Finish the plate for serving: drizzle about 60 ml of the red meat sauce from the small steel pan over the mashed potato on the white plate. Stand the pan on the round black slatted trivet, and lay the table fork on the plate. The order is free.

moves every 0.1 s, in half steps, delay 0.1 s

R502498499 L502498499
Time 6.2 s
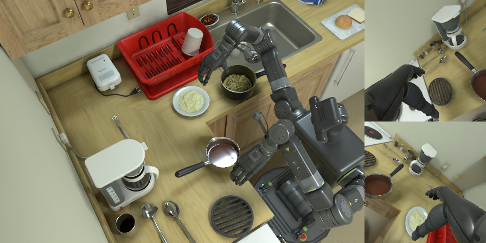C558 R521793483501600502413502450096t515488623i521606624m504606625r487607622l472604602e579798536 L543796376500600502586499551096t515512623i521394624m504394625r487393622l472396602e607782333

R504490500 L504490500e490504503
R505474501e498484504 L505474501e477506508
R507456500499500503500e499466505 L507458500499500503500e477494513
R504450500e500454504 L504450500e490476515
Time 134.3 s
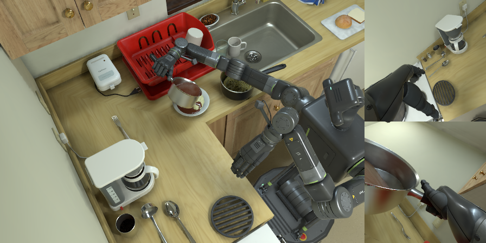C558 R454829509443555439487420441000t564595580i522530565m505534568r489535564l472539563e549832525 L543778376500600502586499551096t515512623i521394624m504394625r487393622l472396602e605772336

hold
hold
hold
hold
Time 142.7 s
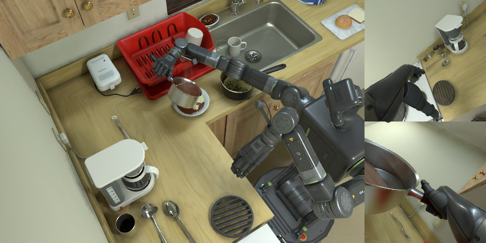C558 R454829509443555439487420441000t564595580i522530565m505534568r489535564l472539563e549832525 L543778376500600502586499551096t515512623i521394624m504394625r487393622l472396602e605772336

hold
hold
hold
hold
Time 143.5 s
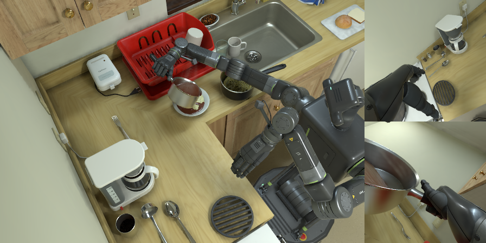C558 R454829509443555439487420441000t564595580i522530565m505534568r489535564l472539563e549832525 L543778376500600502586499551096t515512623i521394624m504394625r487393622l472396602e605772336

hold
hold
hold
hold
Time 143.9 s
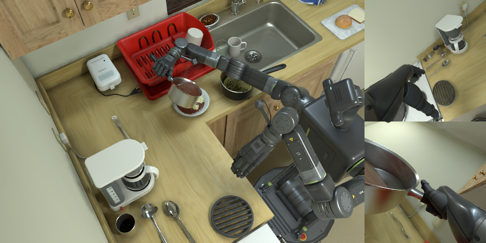C558 R454829509443555439487420441000t564595580i522530565m505534568r489535564l472539563e549832525 L543778376500600502586499551096t515512623i521394624m504394625r487393622l472396602e605772336

hold
hold
hold
hold
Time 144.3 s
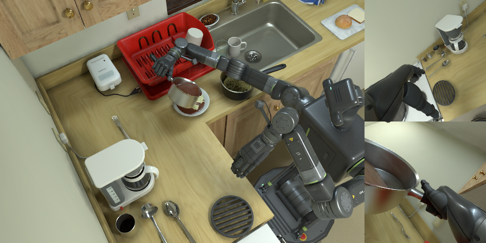C558 R454829509443555439487420441000t564595580i522530565m505534568r489535564l472539563e549832525 L543778376500600502586499551096t515512623i521394624m504394625r487393622l472396602e605772336

hold
hold
hold
hold
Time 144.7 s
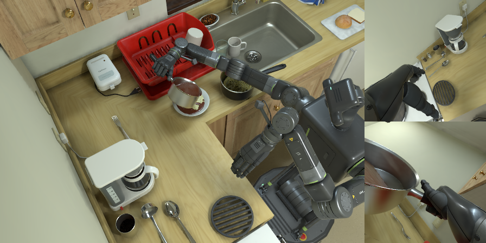C558 R454829509443555439487420441000t564595580i522530565m505534568r489535564l472539563e549832525 L543778376500600502586499551096t515512623i521394624m504394625r487393622l472396602e605772336

hold
hold
hold
hold
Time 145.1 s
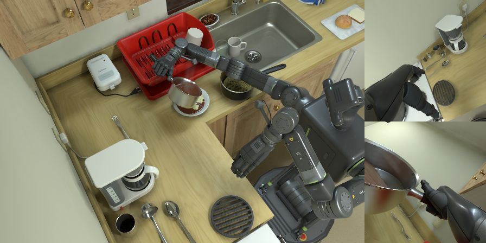C558 R454829509443555439487420441000t564595580i522530565m505534568r489535564l472539563e549832525 L543778376500600502586499551096t515512623i521394624m504394625r487393622l472396602e605772336

hold
hold
hold
hold
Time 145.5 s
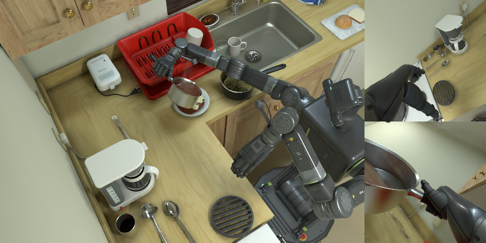C558 R454829509443555439487420441000t564595580i522530565m505534568r489535564l472539563e549832525 L543778376500600502586499551096t515512623i521394624m504394625r487393622l472396602e605772336

hold
hold
hold
hold
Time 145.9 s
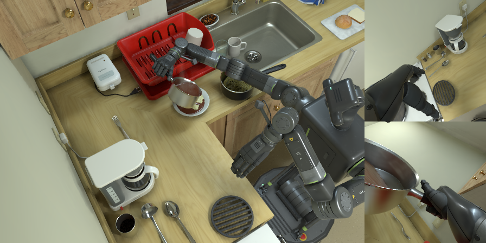C558 R454829509443555439487420441000t564595580i522530565m505534568r489535564l472539563e549832525 L543778376500600502586499551096t515512623i521394624m504394625r487393622l472396602e605772336

hold
hold
hold
hold
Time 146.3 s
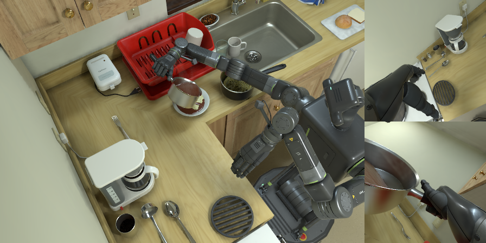C558 R454829509443555439487420441000t564595580i522530565m505534568r489535564l472539563e549832525 L543778376500600502586499551096t515512623i521394624m504394625r487393622l472396602e605772336

hold
hold
hold
hold
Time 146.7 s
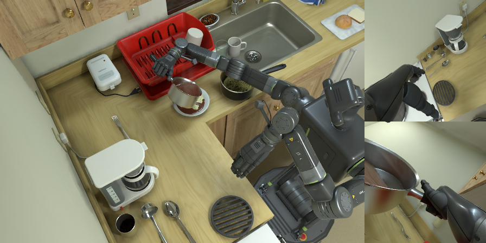C558 R454829509443555439487420441000t564595580i522530565m505534568r489535564l472539563e549832525 L543778376500600502586499551096t515512623i521394624m504394625r487393622l472396602e605772336

hold
hold
hold
hold
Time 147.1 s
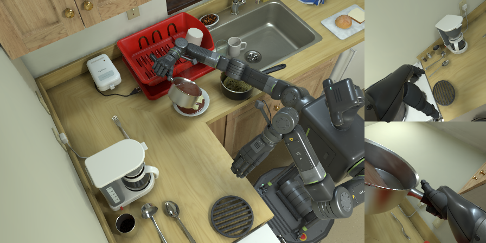C558 R454829509443555439487420441000t564595580i522530565m505534568r489535564l472539563e549832525 L543778376500600502586499551096t515512623i521394624m504394625r487393622l472396602e605772336

hold
hold
hold
hold
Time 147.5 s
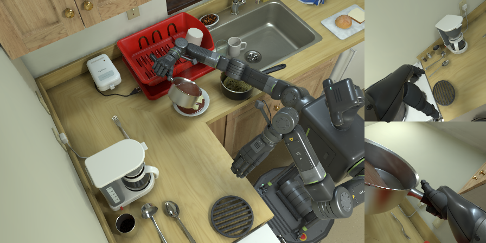C558 R454829509443555439487420441000t564595580i522530565m505534568r489535564l472539563e549832525 L543778376500600502586499551096t515512623i521394624m504394625r487393622l472396602e605772336

hold
hold
hold
hold
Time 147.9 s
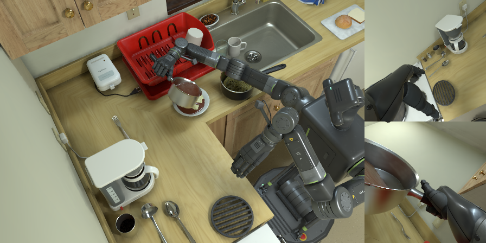C558 R454829509443555439487420441000t564595580i522530565m505534568r489535564l472539563e549832525 L543778376500600502586499551096t515512623i521394624m504394625r487393622l472396602e605772336

hold
hold
hold
hold
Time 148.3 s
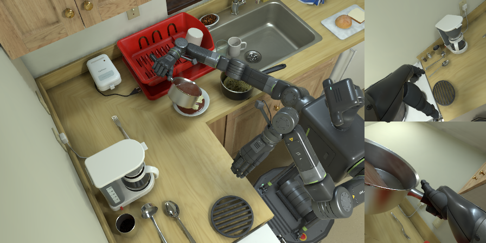C558 R454829509443555439487420441000t564595580i522530565m505534568r489535564l472539563e549832525 L543778376500600502586499551096t515512623i521394624m504394625r487393622l472396602e605772336

hold
hold
hold
hold
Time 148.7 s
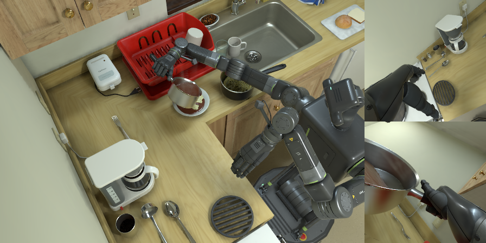C558 R454829509443555439487420441000t564595580i522530565m505534568r489535564l472539563e549832525 L543778376500600502586499551096t515512623i521394624m504394625r487393622l472396602e605772336

hold
hold
hold
hold
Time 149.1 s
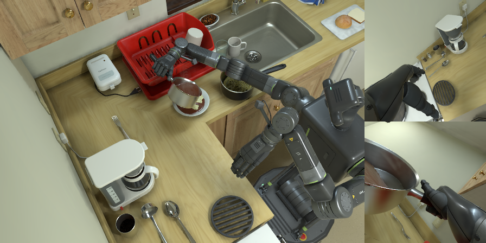C558 R454829509443555439487420441000t564595580i522530565m505534568r489535564l472539563e549832525 L543778376500600502586499551096t515512623i521394624m504394625r487393622l472396602e605772336

hold
hold
hold
hold
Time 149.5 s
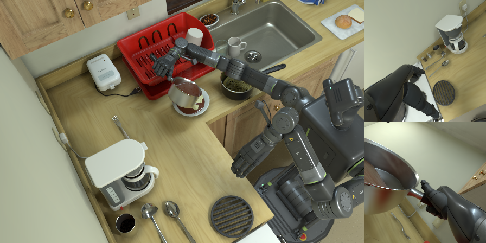C558 R454829509443555439487420441000t564595580i522530565m505534568r489535564l472539563e549832525 L543778376500600502586499551096t515512623i521394624m504394625r487393622l472396602e605772336

hold
hold
hold
hold
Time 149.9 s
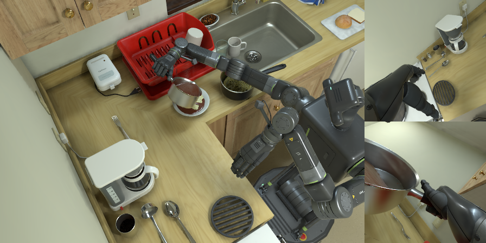C558 R454829509443555439487420441000t564595580i522530565m505534568r489535564l472539563e549832525 L543778376500600502586499551096t515512623i521394624m504394625r487393622l472396602e605772336

hold
hold
hold
hold
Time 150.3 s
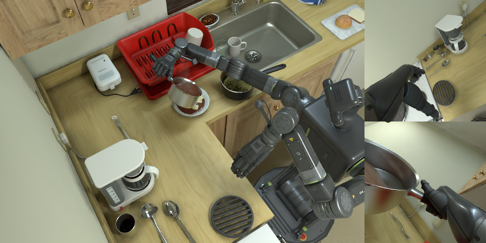C558 R454829509443555439487420441000t564595580i522530565m505534568r489535564l472539563e549832525 L543778376500600502586499551096t515512623i521394624m504394625r487393622l472396602e605772336

hold
hold
hold
hold
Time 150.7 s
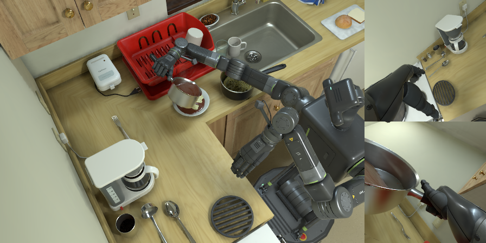C558 R454829509443555439487420441000t564595580i522530565m505534568r489535564l472539563e549832525 L543778376500600502586499551096t515512623i521394624m504394625r487393622l472396602e605772336

hold
hold
hold
hold
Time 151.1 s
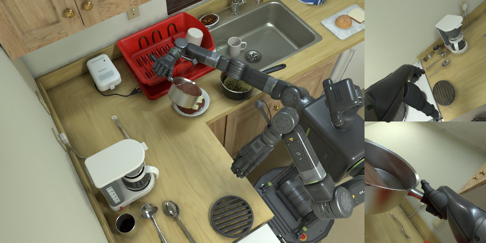C558 R454829509443555439487420441000t564595580i522530565m505534568r489535564l472539563e549832525 L543778376500600502586499551096t515512623i521394624m504394625r487393622l472396602e605772336

hold
hold
hold
hold
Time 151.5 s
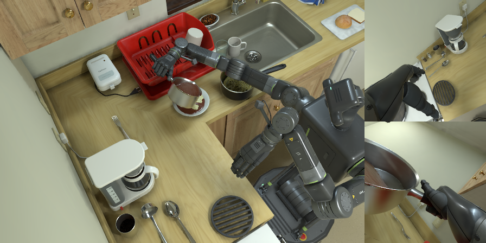C558 R454829509443555439487420441000t564595580i522530565m505534568r489535564l472539563e549832525 L543778376500600502586499551096t515512623i521394624m504394625r487393622l472396602e605772336

hold
hold
hold
hold
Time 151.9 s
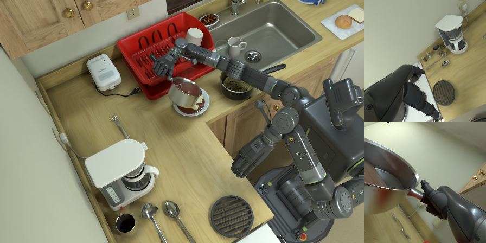C558 R454829509443555439487420441000t564595580i522530565m505534568r489535564l472539563e549832525 L543778376500600502586499551096t515512623i521394624m504394625r487393622l472396602e605772336

hold
hold
hold
hold
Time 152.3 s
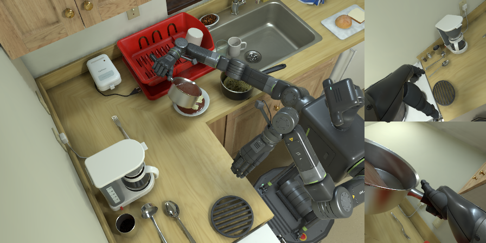C558 R454829509443555439487420441000t564595580i522530565m505534568r489535564l472539563e549832525 L543778376500600502586499551096t515512623i521394624m504394625r487393622l472396602e605772336

hold
hold
hold
hold
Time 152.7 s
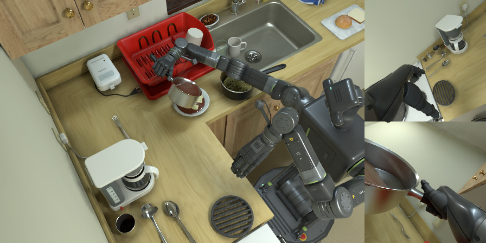C558 R454829509443555439487420441000t564595580i522530565m505534568r489535564l472539563e549832525 L543778376500600502586499551096t515512623i521394624m504394625r487393622l472396602e605772336

hold
hold
hold
hold
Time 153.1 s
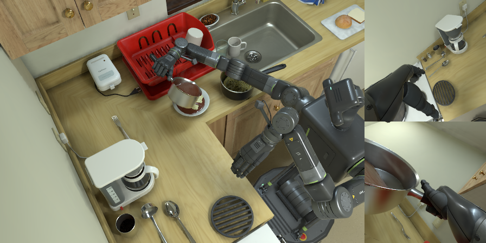C558 R454829509443555439487420441000t564595580i522530565m505534568r489535564l472539563e549832525 L543778376500600502586499551096t515512623i521394624m504394625r487393622l472396602e605772336

hold
hold
hold
hold
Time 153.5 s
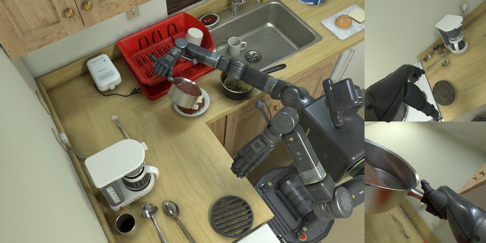C558 R454829509443555439487420441000t564595580i522530565m505534568r489535564l472539563e549832525 L543778376500600502586499551096t515512623i521394624m504394625r487393622l472396602e605772336

hold
hold
hold
hold
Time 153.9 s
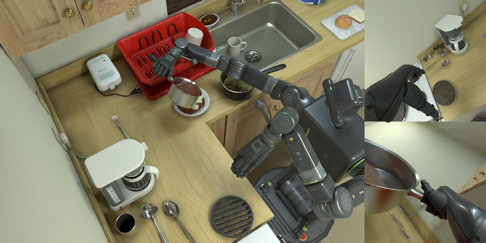C558 R454829509443555439487420441000t564595580i522530565m505534568r489535564l472539563e549832525 L543778376500600502586499551096t515512623i521394624m504394625r487393622l472396602e605772336

hold
hold
hold
hold
